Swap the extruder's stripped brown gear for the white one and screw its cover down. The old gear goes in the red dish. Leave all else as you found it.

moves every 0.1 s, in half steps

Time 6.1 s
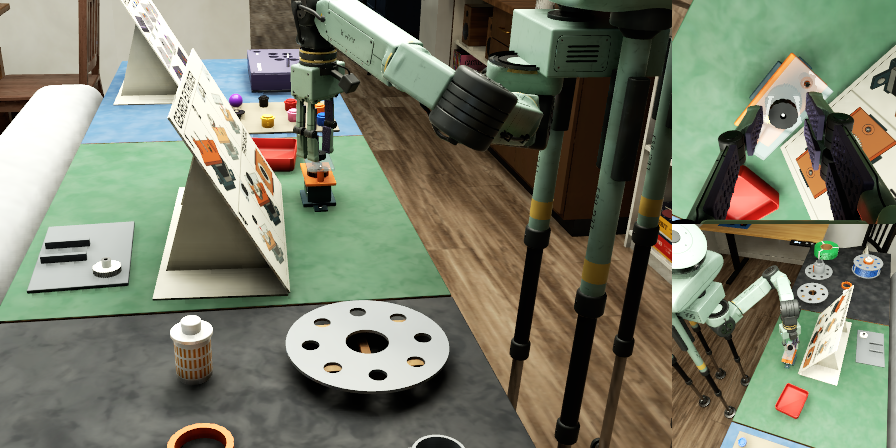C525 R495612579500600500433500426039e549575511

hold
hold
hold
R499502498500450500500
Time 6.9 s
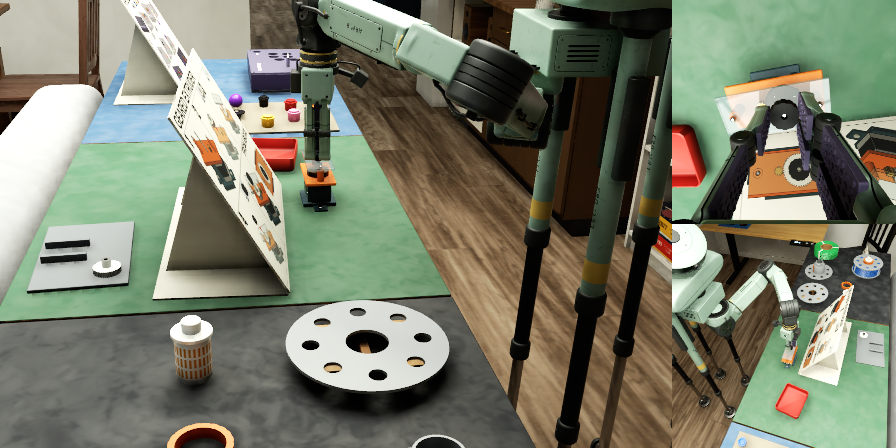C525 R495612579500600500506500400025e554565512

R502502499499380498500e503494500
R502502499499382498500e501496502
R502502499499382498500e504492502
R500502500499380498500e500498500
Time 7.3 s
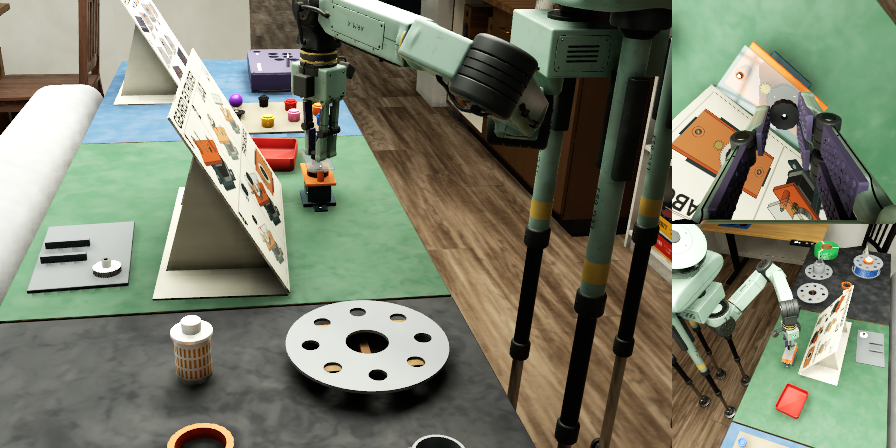C525 R495612579500600500581500441025e555564512

R500502500499380498500e497502500
R500502500500380500500e501496502
R500502500500380500500e500498500
R500502500500382500500e496506498
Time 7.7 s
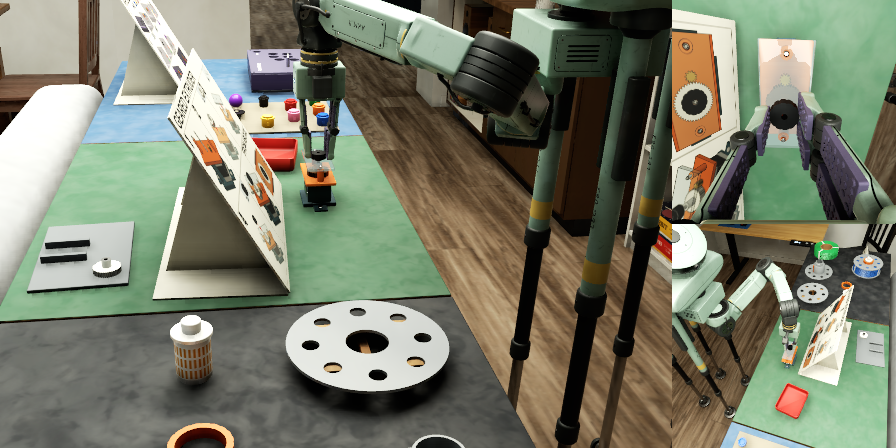C525 R495612579500600500596500526025e555563512

R500500500500380500500e498502501
R500500500500378500500e501496502
R500500500500380500500e497502500
R498500501500382500500e497502500
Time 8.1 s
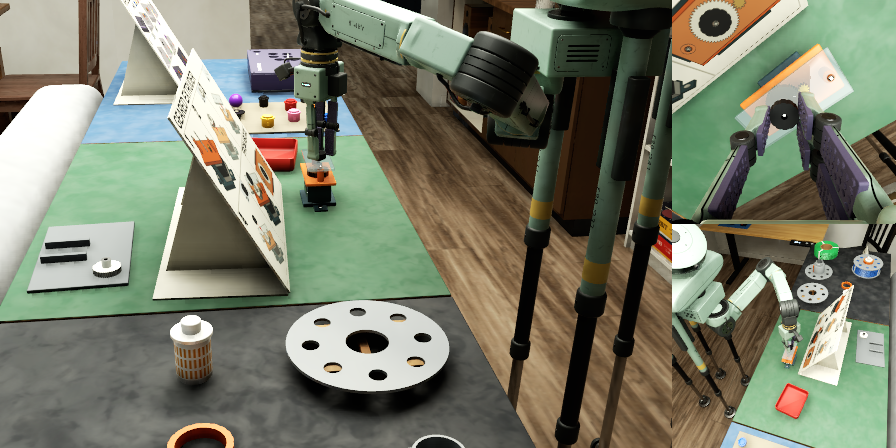C525 R495612579500600500541500591025e555564512

R498500501500378500500e501496502
R498500501500378500500e500500500
R498500501500382500500e499504498
R498500501500378500500e501496502
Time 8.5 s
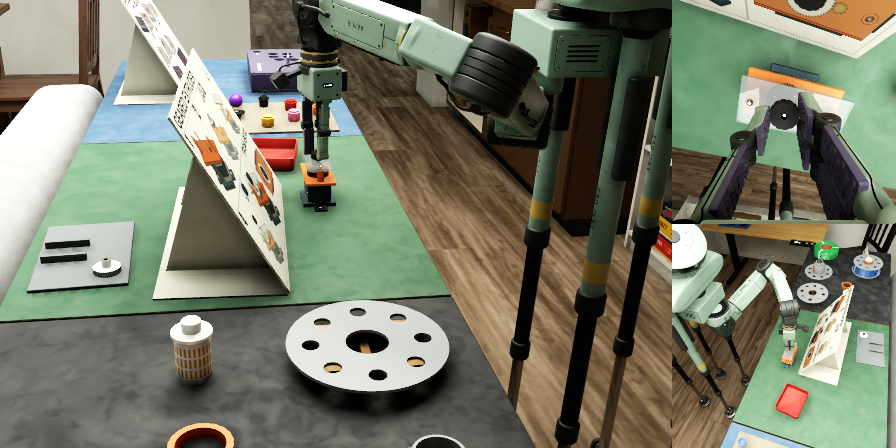C525 R495612579500600500454500589025e555564512

R498500501500382500500e500498500
R497500500500380500500e496506498
R497502500500382500500e500500500
R497502500500382500500e501496502
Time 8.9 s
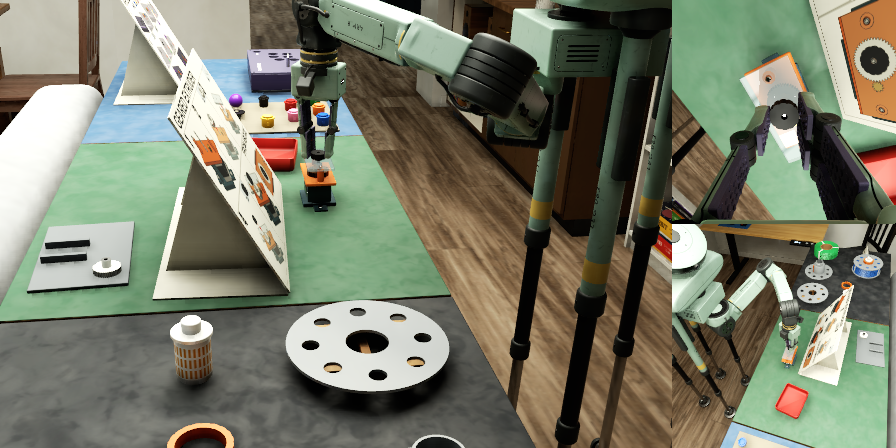C525 R495612579500600500405500531025e555563513

R497502500500396500515
R497502500500480500509e497502500
R499500498500570500500
R500500500500612500500
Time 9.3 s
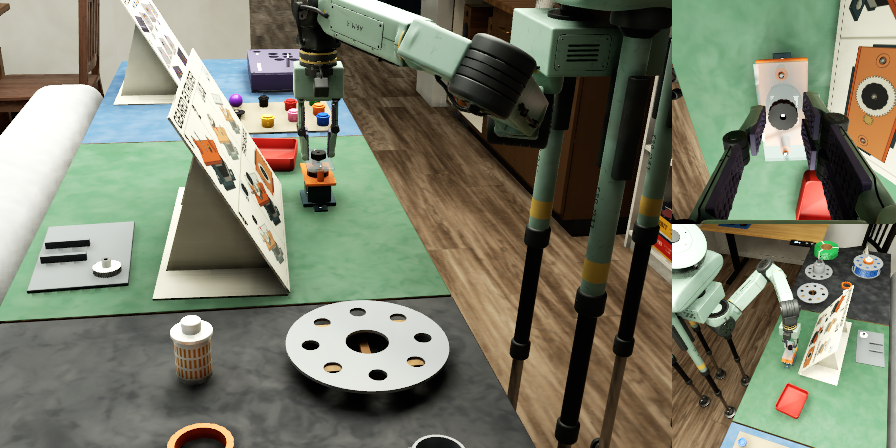C525 R495612579500600500400500503034e554565512

R500500500500618500500
R501500502500618500500e482532496
R500500500500622500500e496506501
R500500500498622501500e498500501
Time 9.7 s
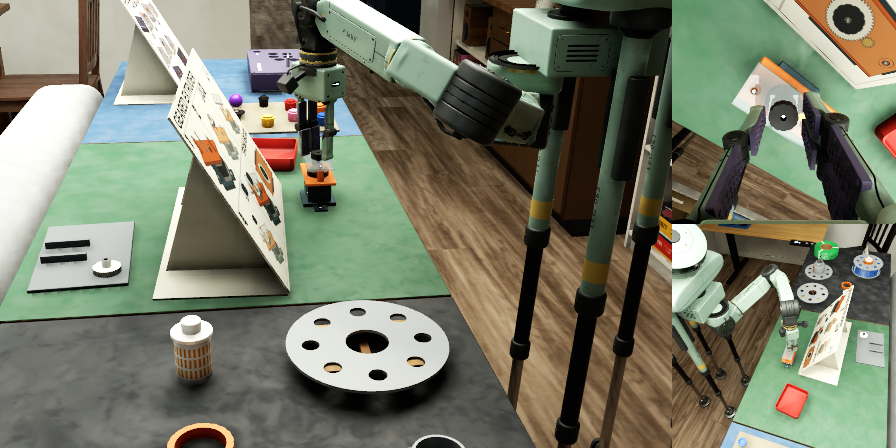C525 R495612579500600500439500579034e550572511

R500500500500620500500e500500500
R500502500500620500500e500500500
R500500500500620500500e500500500
R500500500500620500500e503496500
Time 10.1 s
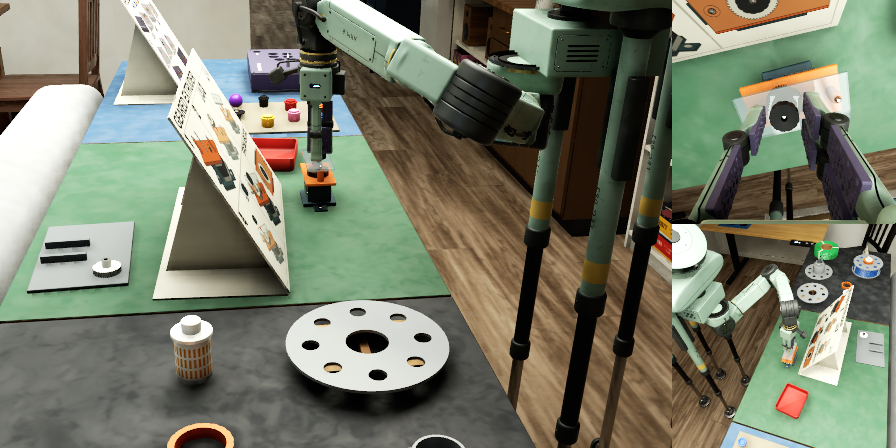C525 R495612579500600500523500597034e550572511

R500500500500620500500e504492502
R500500500500622500500e499504498
R500500500500622500500e499504498
R500500500500618500500e500500500
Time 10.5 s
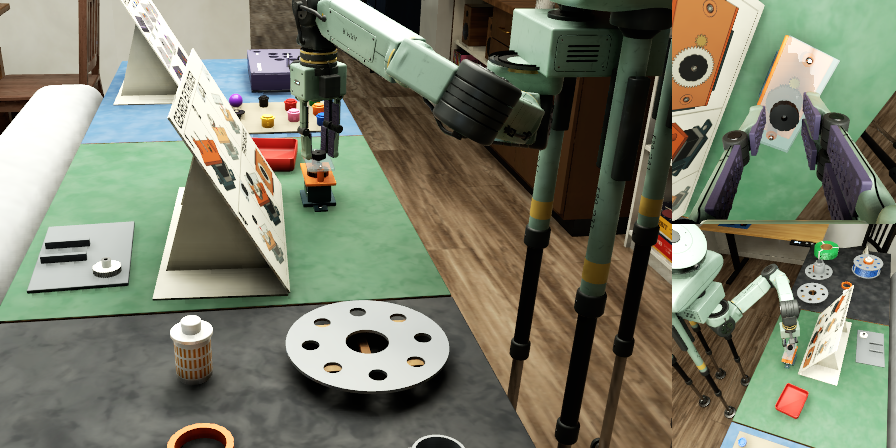C525 R495612579500600500591500542034e550572511

R500500500500618500500e500500500
R500500500502618499500e503496500
R500500500500618500500e500500500
R500500500500620500500e497504500
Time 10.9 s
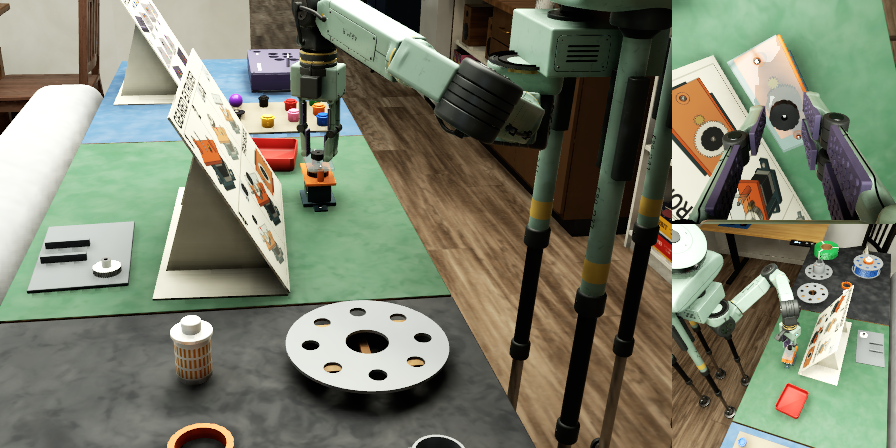C525 R495612579500600500590500456034e550572511

R500500500500618500500e501496502
R500500500500620500500e498502501
R500500500500622500500e497504500
R500500500500620500500e501496502
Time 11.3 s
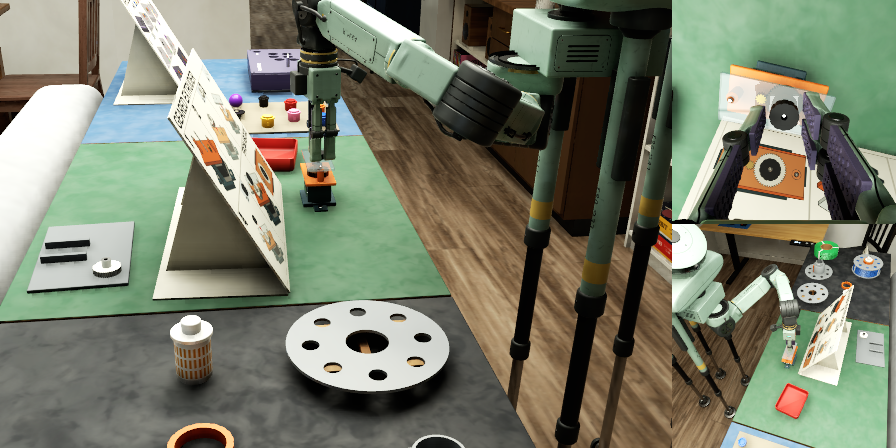C525 R495612579500600500523500403034e550573511

R500500500500620500500e496506501
R500500500500618500500
R500500500500614500500e490520497
R500502500500570500500e504490502
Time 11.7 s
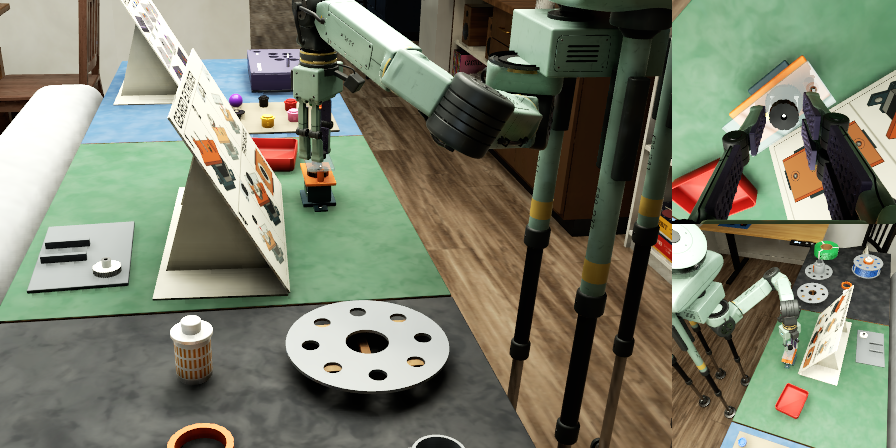C525 R495612579500600501449500414034e548576510

R500500500498526501500
R500500500500504500500
hold
R500500500500498500485
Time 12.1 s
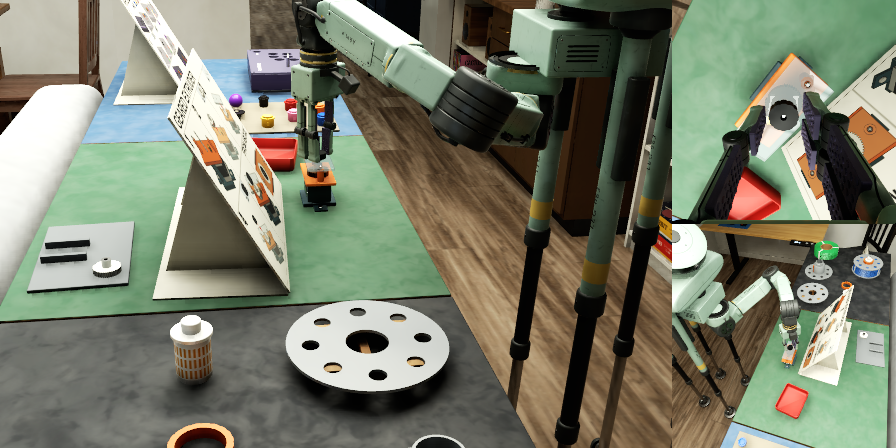C525 R495612579500600500432500427034e549575510

R500500500500496500500
R500500500500484500500
R500500500500446500500
R499500498500406500500
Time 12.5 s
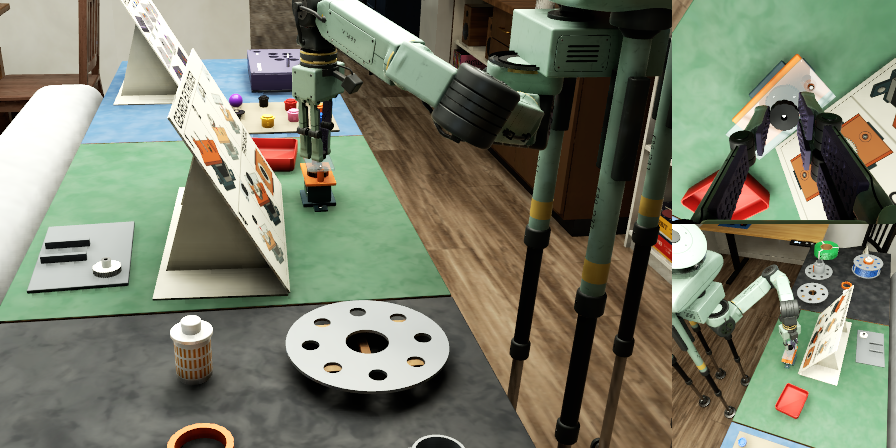C525 R495612579500600500446500416025e550573511

R499500498500384500500e531438512
R499500498500378500493e524452510
R500500500500382500500e512476506
R500498500499380498504e502492503
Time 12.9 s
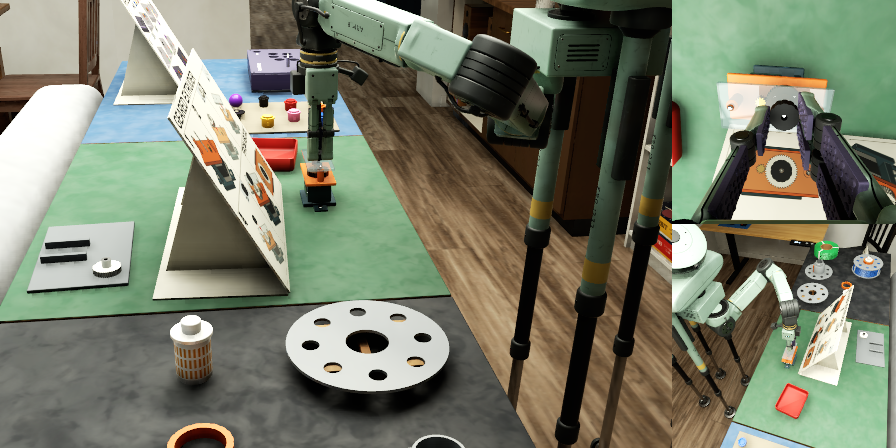C525 R495612579500600500530500404025e555564512

R500500500499380498500e496504501
R500500500500380500500e497504500
R500500500500380500500e501496502
R500500500500382500500e498500501
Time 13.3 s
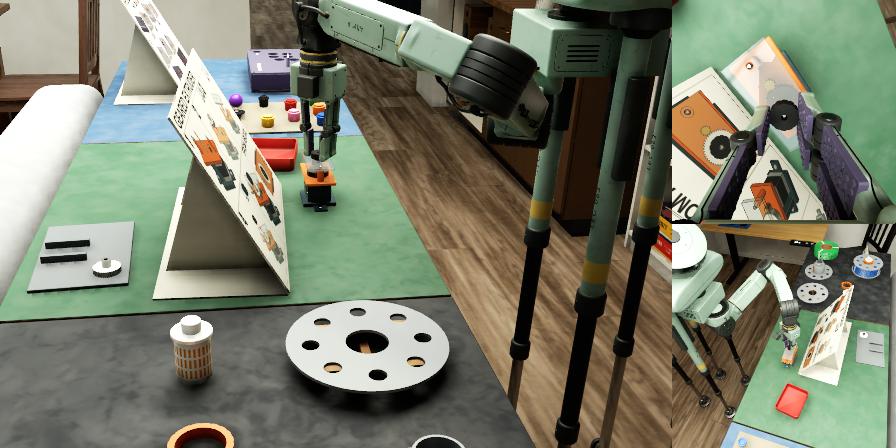C525 R495612579500600500593500463025e555564512

R500500500500382500500e497504500
R500500500500382500500e498500501
R500500500500380500500e498500501
R498500501500382500500e497502500
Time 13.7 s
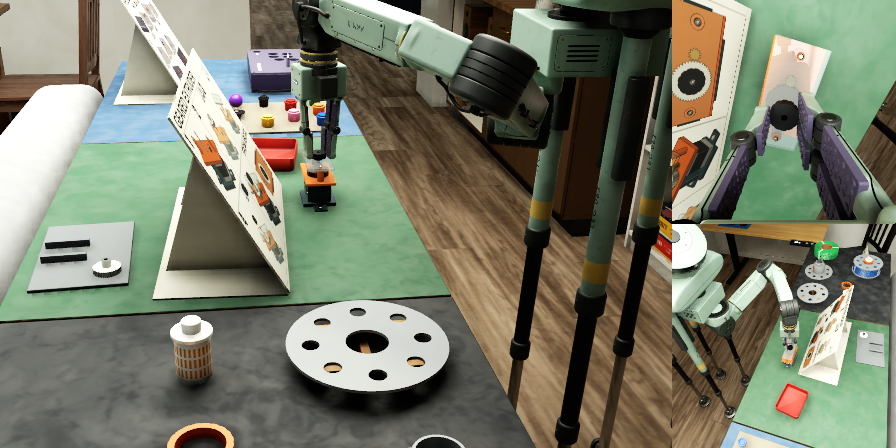C525 R495612579500600500588500548025e555564512

R498500501500380500500e498498501
R498498501500382500500e500498500
R498498501500380500500e497504500
R497498500500380500500e500502500
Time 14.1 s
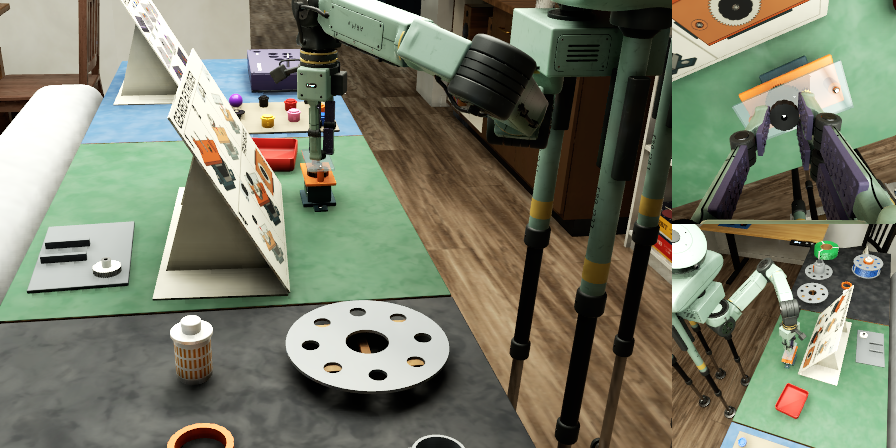C525 R495612579500600500517500598025e554564512

R497498500500382500500e501496502
R497498500498382501500e503494500
R497498500498380501500e504490502
R497498500498380501500e501494502
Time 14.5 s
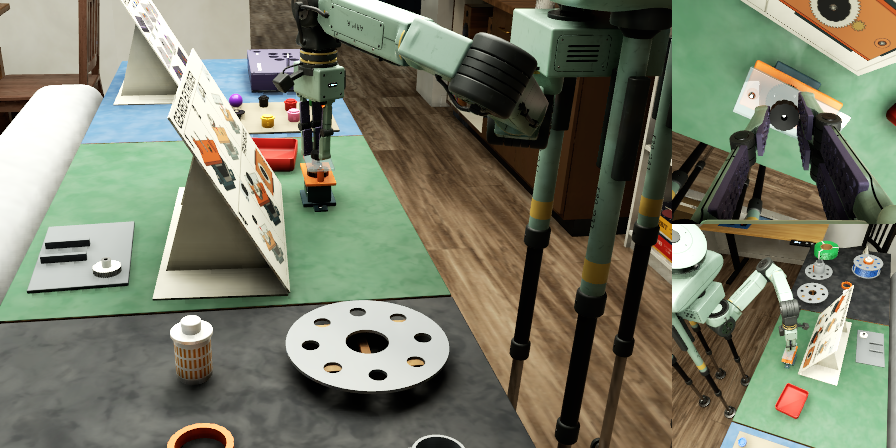C525 R495612579501600500444500583025e555563512

R497498500498382501500e497502500
R497498500498382501500e500500500
R497498500500380500500e502494503
R497498500500396500514e509480506
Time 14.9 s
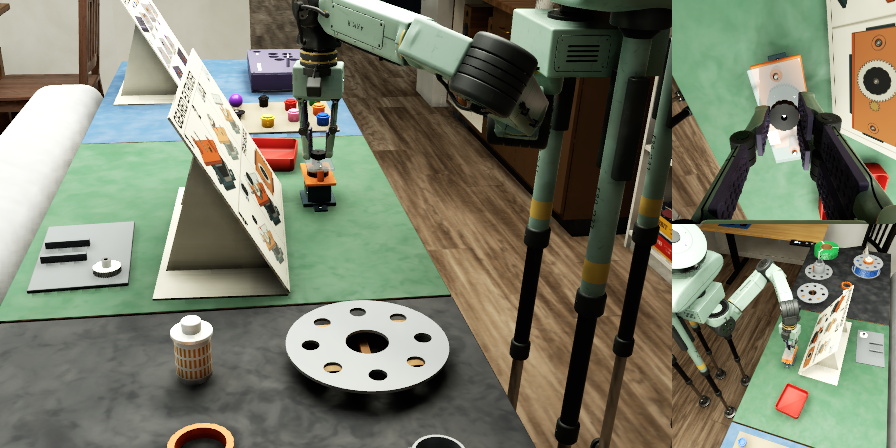C525 R495612579500600500400500510025e555563513

R499498498500476500509
R499500498500568500500
R500502500500612500500e469560488
R500500500500618500500
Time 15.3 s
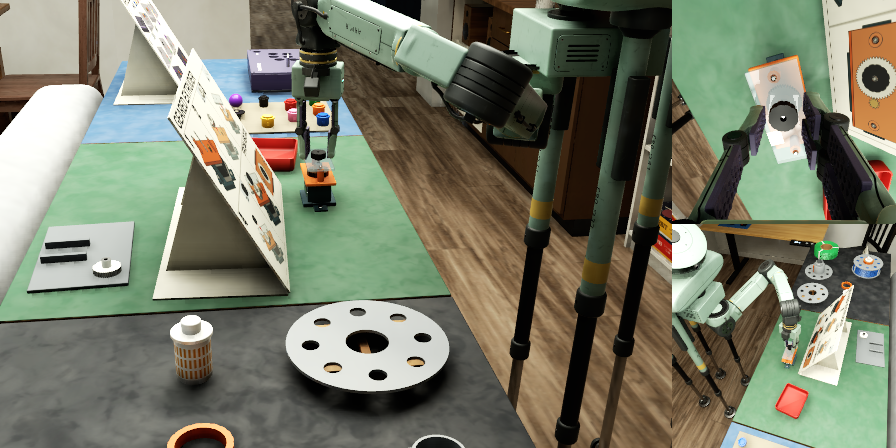C525 R495612579500600500401500514034e552569511

R500500500500618500500e483528497
R500500500498620501500e498498501
R500500500498618501500e500498500
R500500500500620500500e500498500
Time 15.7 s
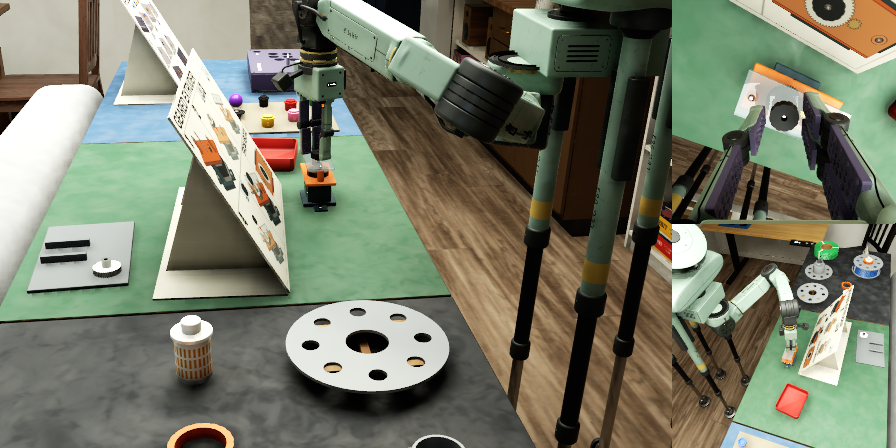C525 R495612579500600500447500585034e550572511

R500502500500622500500e500502500
R500500500500622500500e497506500
R501500502500620500500e501496502
R500500500500618500500e504490502
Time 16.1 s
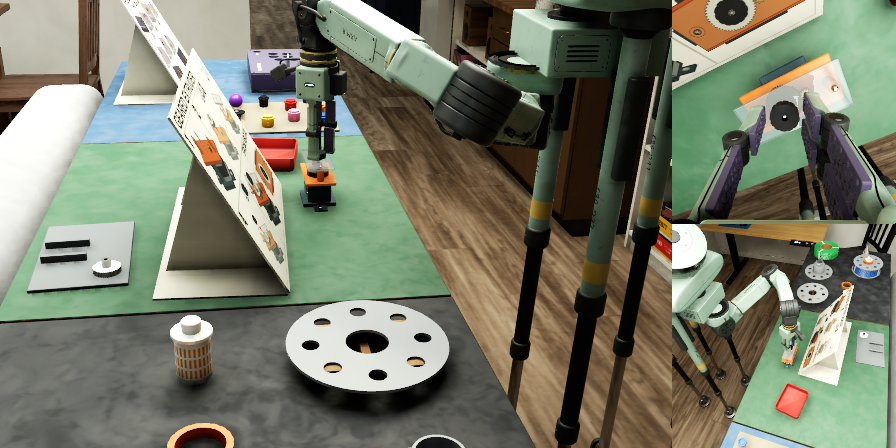C525 R495612579500600500544500590034e550572511

R500500500500620500500e497504500
R500500500500622500500e498500501
R500500500500622500500e501498502
R500500500500618500500e500502500
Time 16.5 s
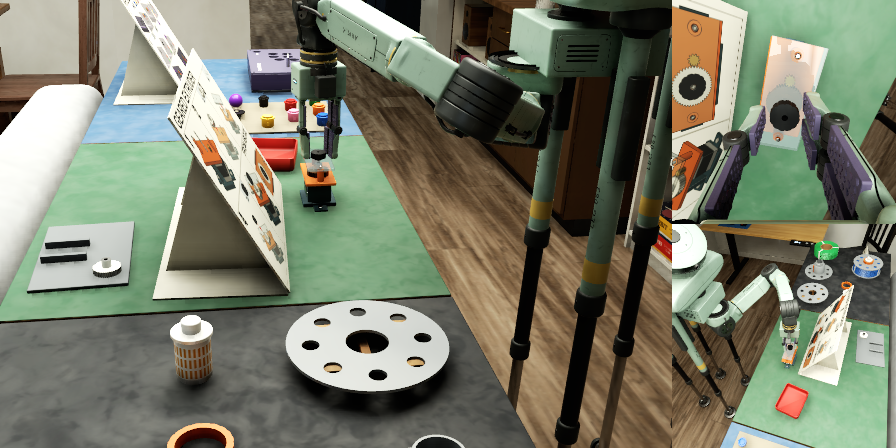C525 R495612579500600500597500523034e550572511

R500500500500620500500e500500500
R500500500500618500500e498500501
R500500500500620500500e498500501
R498500501500622500500e501496502
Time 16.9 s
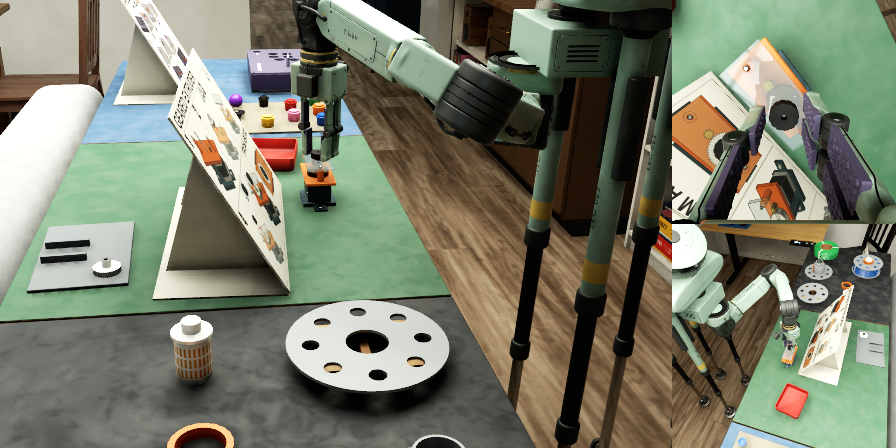C525 R495612579500600500579500438034e550572511

R500500500500620500500e501494502
R500500500500618500500e498500501
R500500500500618500500e498500501
R500500500500618500500e492516499
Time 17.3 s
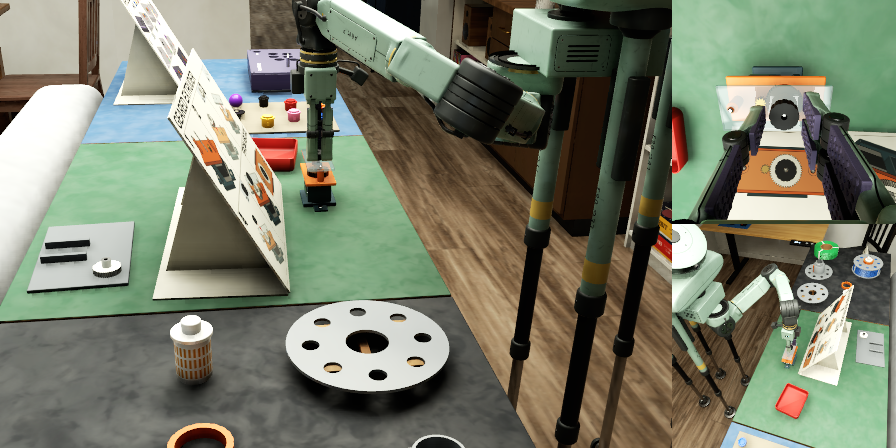C525 R495612579500600500502500400034e550572511

R500500500500622500500e484526499
R500502500500610500500e493510500
R500500500500568500500
R502498499500526500500
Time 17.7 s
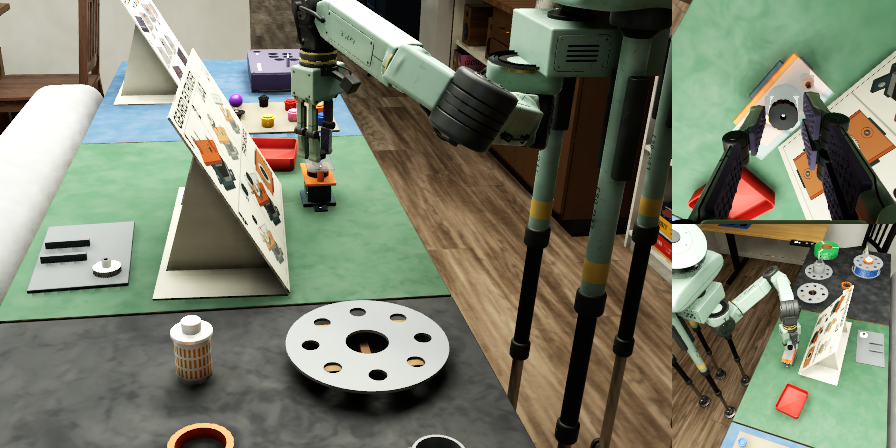C525 R495612579500600500433500425034e549575510

R500500500500504500500
hold
R500500500498498501485
R500500500500496500500
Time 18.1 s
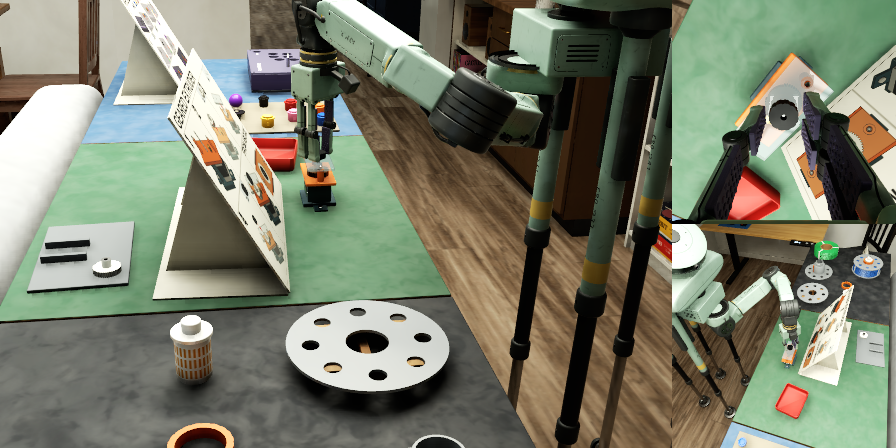C525 R495612579500600500432500426033e549575510

R500500500500486500500
R500500500500446500500
R500500500500404500500e527448507
R500500500500384500500
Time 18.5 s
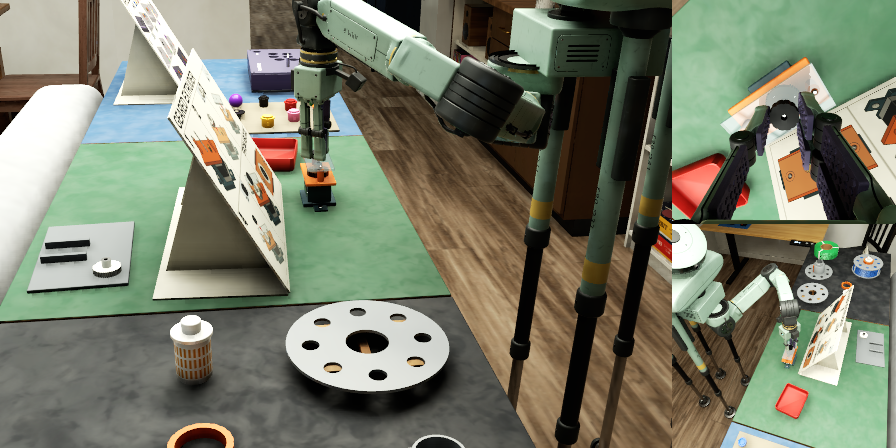C525 R495612579500600500465500406025e552570511

R500500500500382500493e521458509
R500500500500380500500e509480506
R500500500500380500500e501496502
R500500500500380500500e497504500
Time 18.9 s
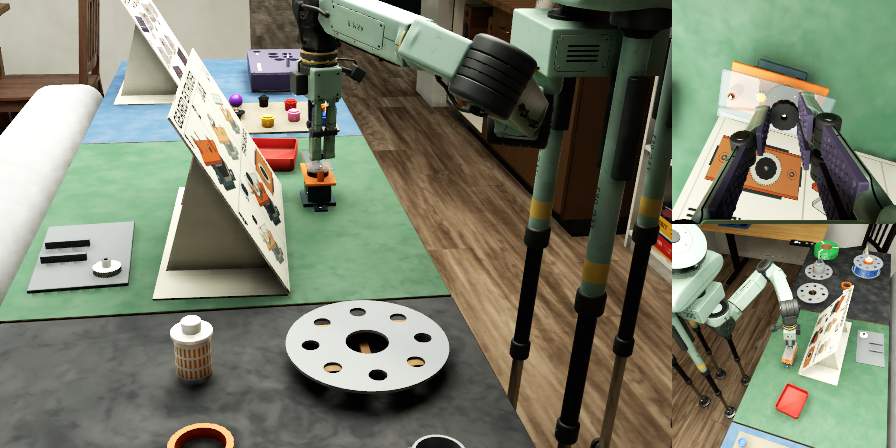C525 R495612579500600500549500413025e555564512

R500500500499378498500e498500501
R500500500500380500500e501496502
R500500500500382500500e497502500
R500500500500380500500e497502500
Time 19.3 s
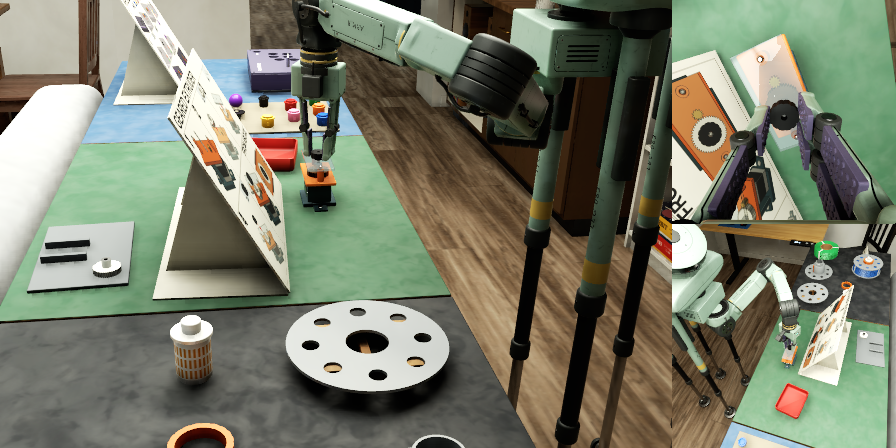C525 R495612579500600500596500473025e554564512

R500500500500380500500e501496502
R498500501500378500500e500500500
R498500501500380500500e497504500
R498500501500380500500e504492502
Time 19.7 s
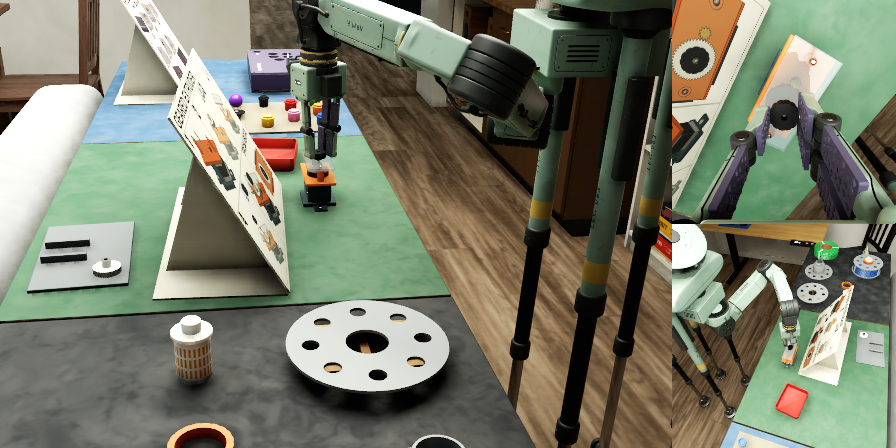C525 R495612579500600500574500567025e554564512

R498500501500382500500e503496500
R498500501500378500500e500500500
R498500501500382500500e503496500
R498500501500382500500e500500500
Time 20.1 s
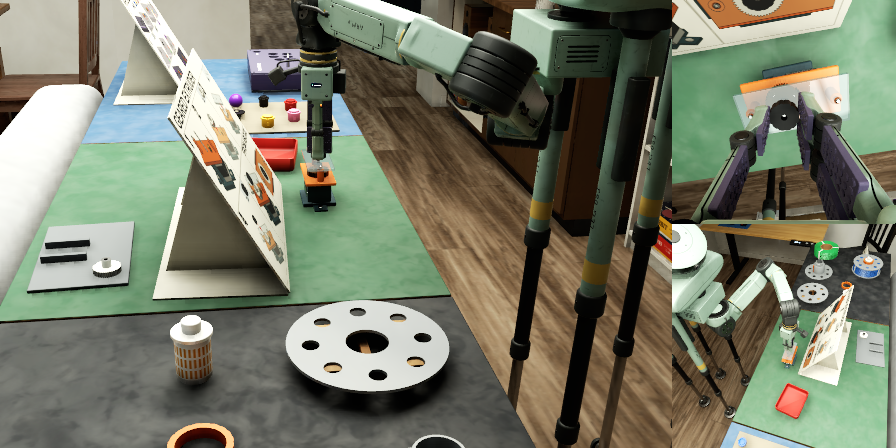C525 R495612579501600500497500600025e555563513

R498500501498380501500e499502498
R497500500498380501500e500498500
R497500500498382501500e500498500
R497500500498380501500e497504500
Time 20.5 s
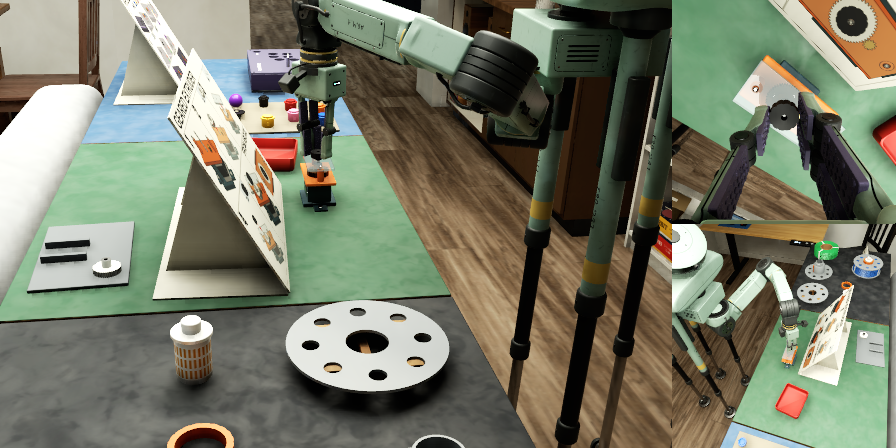C525 R495612579500600500420500560025e555563513

R497500500500380500500e500500500
R499500498500382500500e503496500
R499500498500398500514
R499500498498480501509e498502501
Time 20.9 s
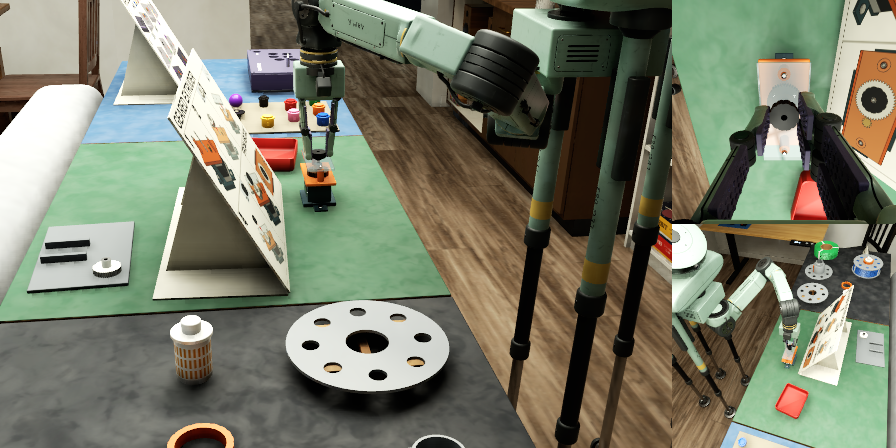C525 R495612579500600500402500480027e556561513

R500500500500568500500
R500500500500610500500
R500500500500622500500
R501500502500622500500e483524497
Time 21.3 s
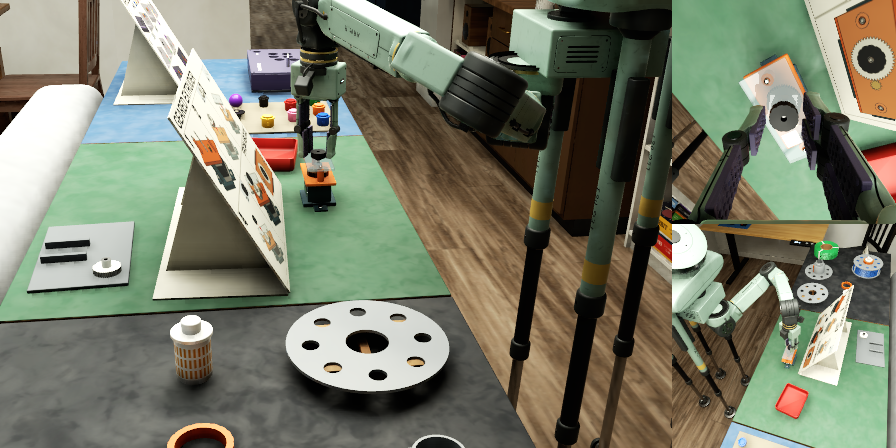C525 R495612579500600500410500544034e551571511

R500502500500622500500e496504501
R500500500498618501500e497502500
R500500500500618500500e498500501
R498500501500622500500e504490502
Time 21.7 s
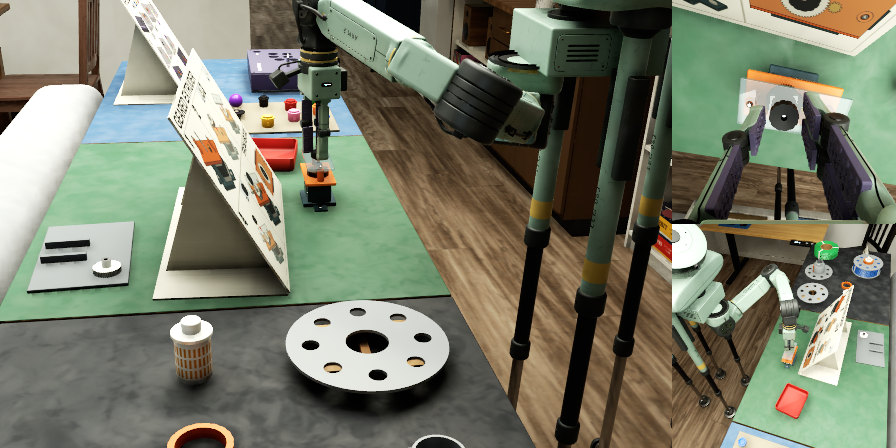C525 R495612579500600500478500598034e550572511

R500500500500620500500e497506500
R500500500500620500500e497504500
R500500500500620500500e503496500
R500500500500622500500e500500500
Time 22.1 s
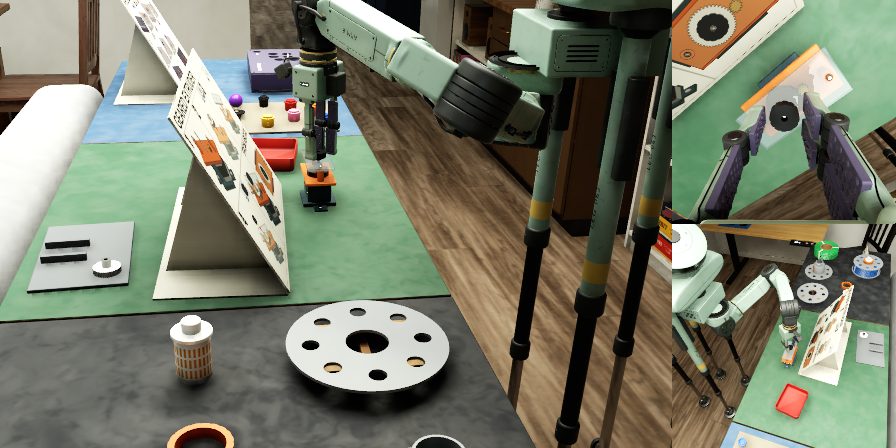C525 R495612579500600500563500578034e550572511

R500500500500620500500e500500500
R500500500500620500500e500500500
R500500500500620500500e499504498
R500500500500618500500e500500500
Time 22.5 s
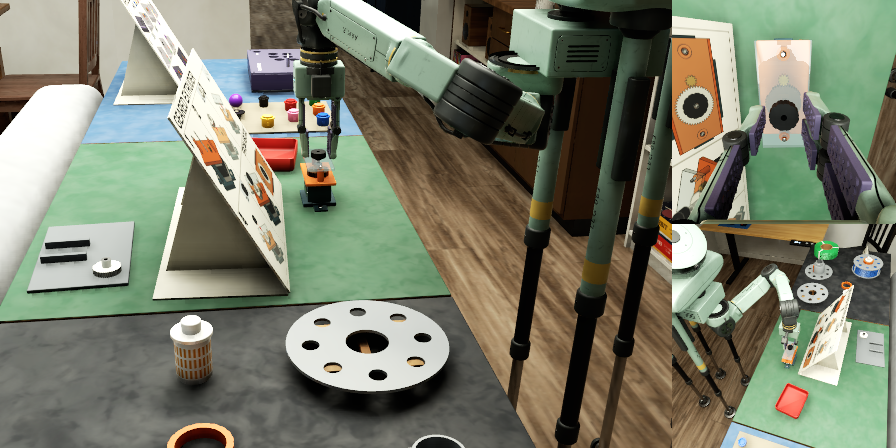C525 R495612579500600500599500512034e550572511

R500500500500620500500e500500500
R500500500500618500500e497504500
R500500500500620500500e501496502
R500500500500618500500e504492502
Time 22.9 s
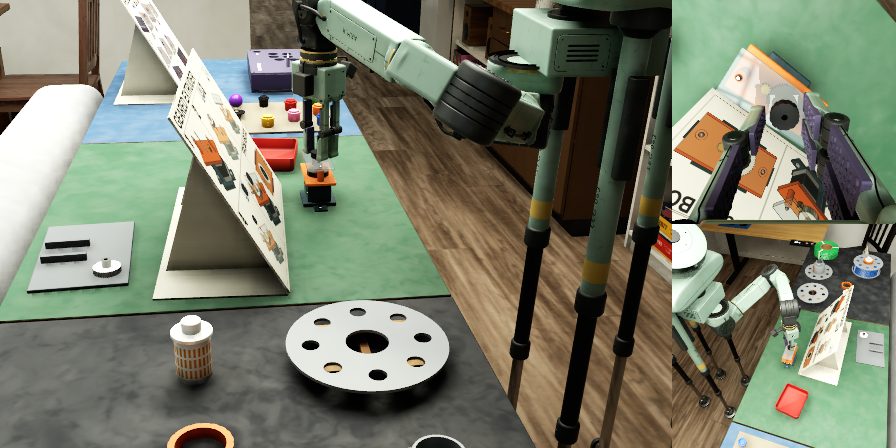C525 R495612579500600500571500429034e550572511

R500500500500618500500e498502501
R500500500500620500500e498500501
R500500500500620500500e493510500
R500500500500622500500e484526499
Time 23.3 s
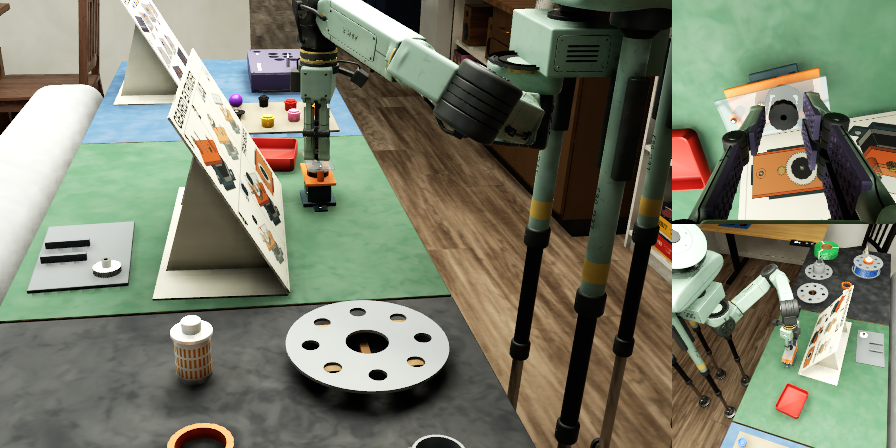C525 R495612579500600500478500402034e550573511

R500502500500610500500e490516500
R500500500500572500500
hold
hold
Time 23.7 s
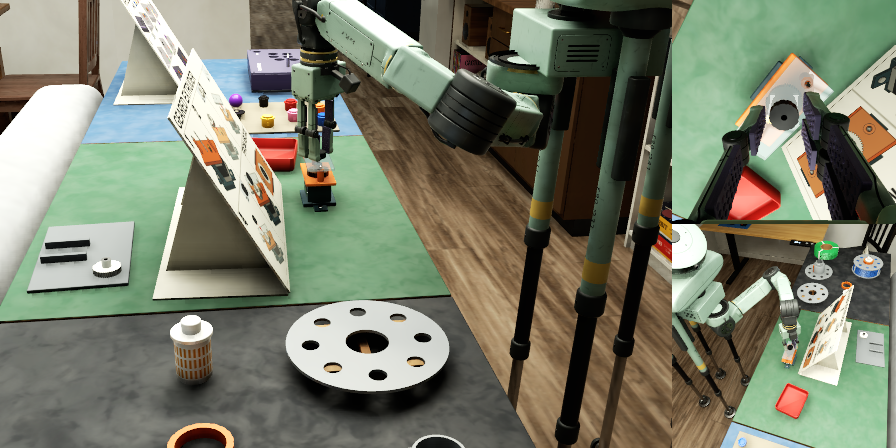C525 R495612579500600500432500427034e548576510

hold
R500500500500496500484
R500500500500484500500e507486503
R500500500500446500500
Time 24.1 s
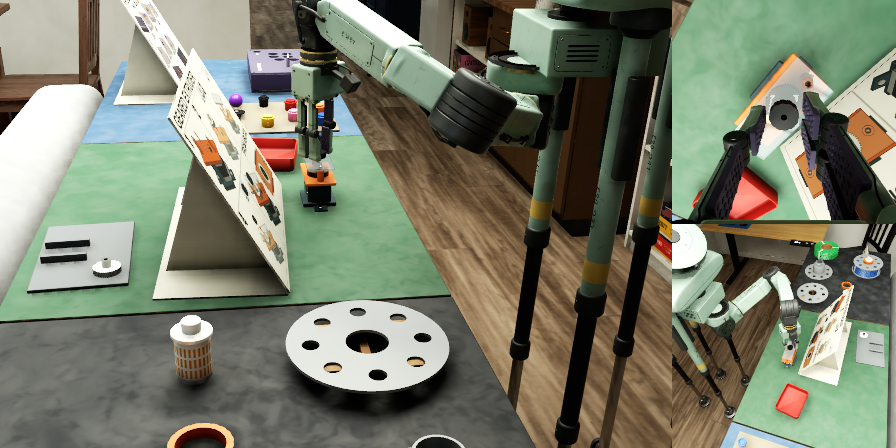C525 R495612579500600500434500425033e549575511

R500500500500404500500
R500500500500386500500e530440511
R500500500500382500500e521456509
R500500500500382500500e511480505
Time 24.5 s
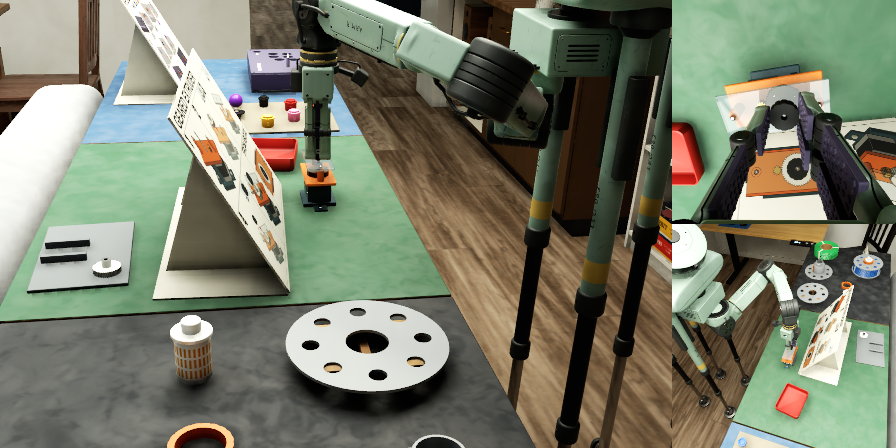C525 R495612579500600500507500400025e554565512

R500500500500380500500e502494503
R500500500500380500500e497504500
R500500500500380500500e497502500
R500500500500380500500e501496502
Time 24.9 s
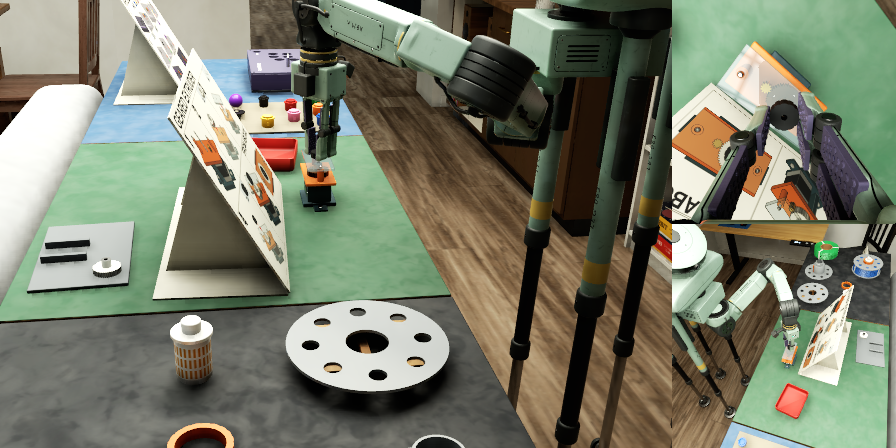C525 R495612579500600500576500434025e554564512

R500500500500382500500e501496502
R500500500500382500504e504492502
R500500500500380500500e501496502
R500500500500382500500e497504500
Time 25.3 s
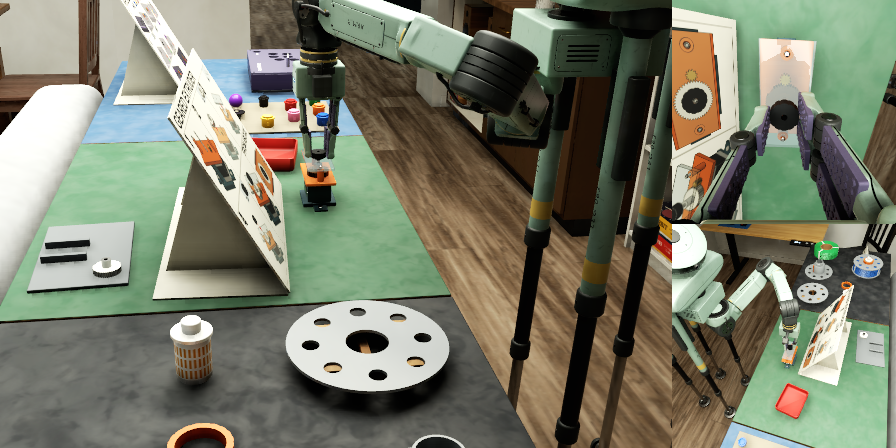C525 R495612579500600500596500528025e555563513

R500500500500382500500e500500500
R498500501500382500500e503496500
R498500501500380500500e500500500
R498500501500382500500e499504498
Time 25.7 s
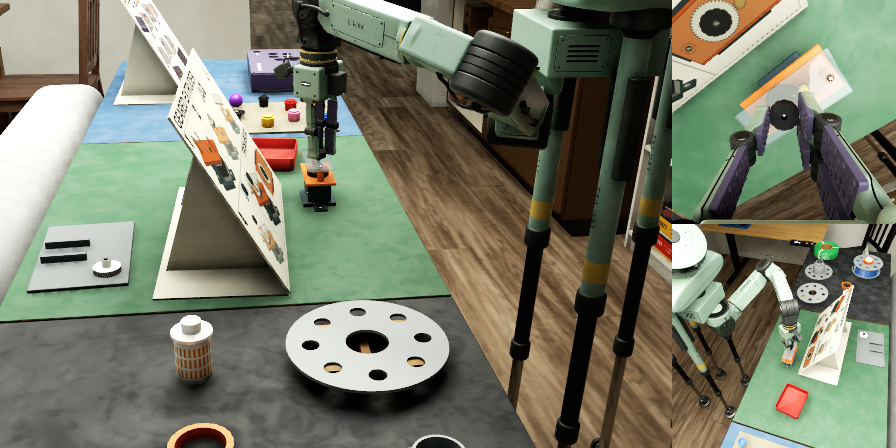C525 R495612579500600500540500592025e555563513

R500500500500378500500e502500499
R498500501500380500500e500500500
R498500501500382500500e497504500
R497500500498384501500e500498500
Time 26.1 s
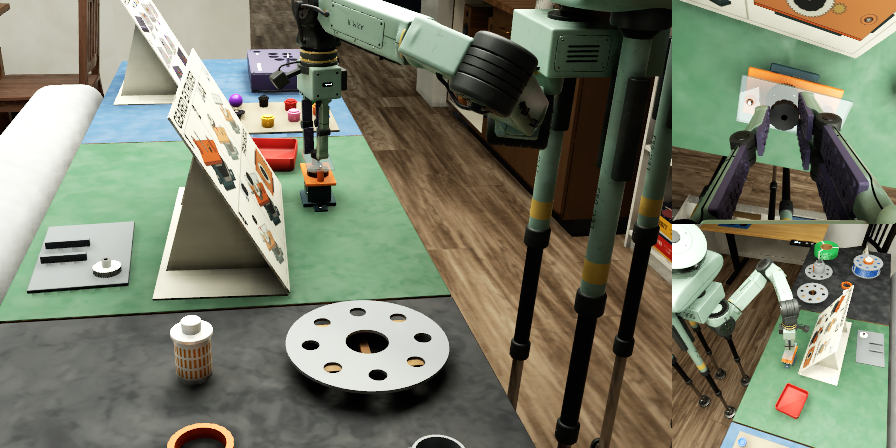C525 R495612579501600500454500589025e555563513

R497500500498380501500e500498500
R497500500500378500500e499504498
R497500500500382500500e500500500
R499500498498382501500e501496502
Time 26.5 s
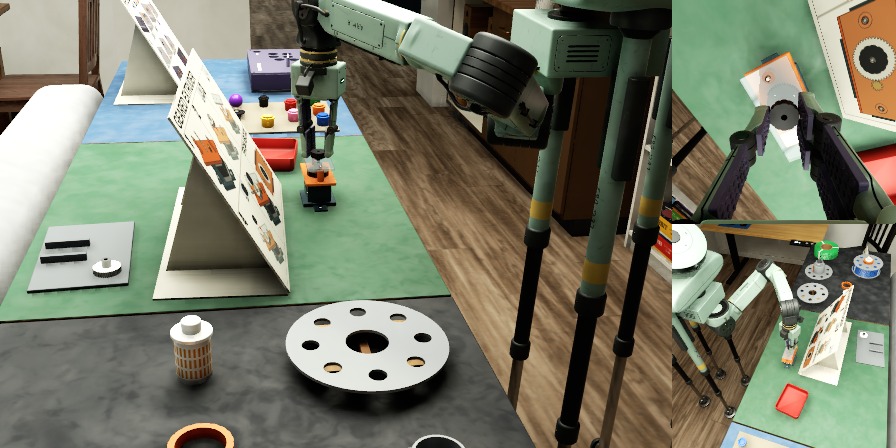C525 R495612579500600500402500521025e555563513

R499500498498396501514
R499500498500476500508
R500500500500566500500e479538491
R498500501500612500500
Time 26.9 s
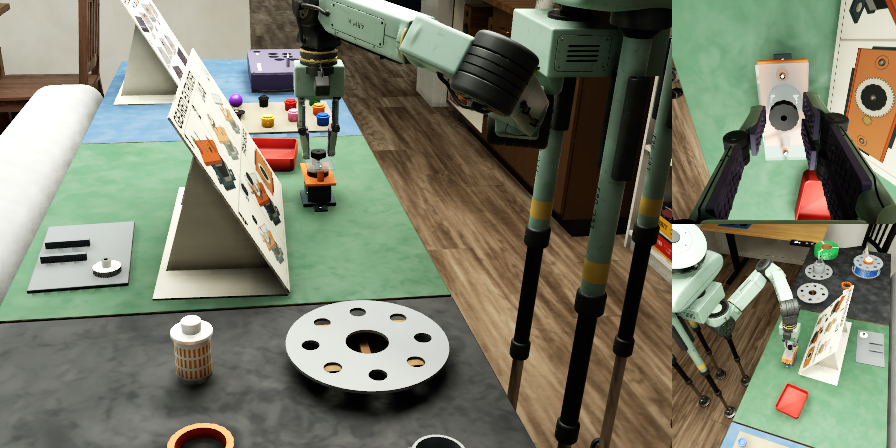C525 R495611579500600500400500491033e554565512

R498500501500622500500
R500500500500622500500e483528497
R500500500500620500500e497504500
R500500500500622500500e498500501
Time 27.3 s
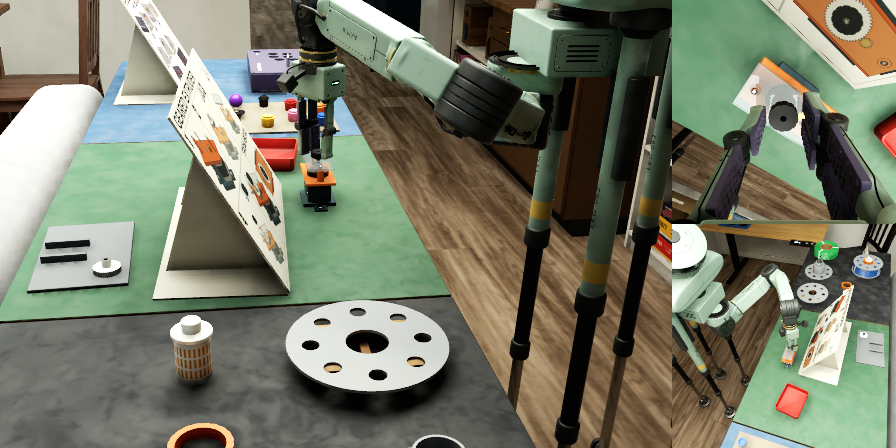C525 R495611579500600500438500579033e550572511

R500500500500622500500e500500500
R500502500500618500500e500500500
R500500500500620500500e499504498
R500500500500620500500e502498499
